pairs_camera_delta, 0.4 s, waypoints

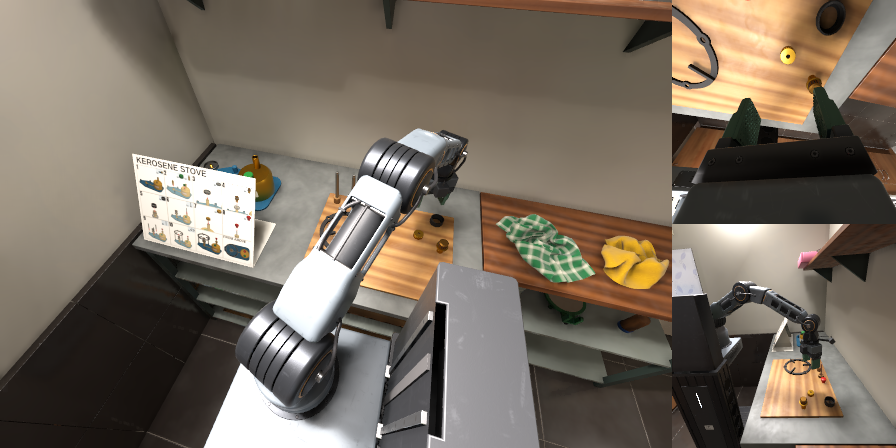R 281 -75 863, 0 62 79, 99 -11 9, 66. Base. Head -75 52. Camera 835, 0 -61 -79

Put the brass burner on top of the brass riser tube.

position x=+70 y=+100 z=+21 rotation rx=+0.0 ry=+11.4 rz=+14.7 | base forward=+0 left=+0 turn_left=+0.0 | head pan=+0.1 tilt=+0.0
